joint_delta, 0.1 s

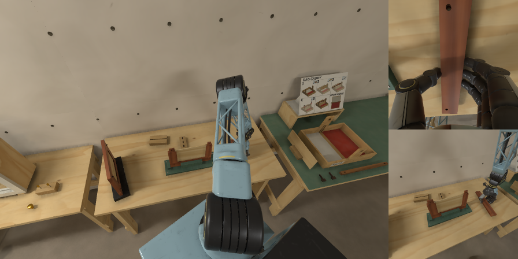R joints 41 80 -20 85 51 25 28, 441 -564 35, 0 0 -100, -53 -85 1, 44, tips 0 -38 176, 30 30 178, 0 29 178, -30 29 178. Torso joints 849. Camera 4 157 1178, 54 -39 -74, -59 -81 0

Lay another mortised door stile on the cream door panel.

R497485496512496505501485t500522494i500489497m500488497r500488497
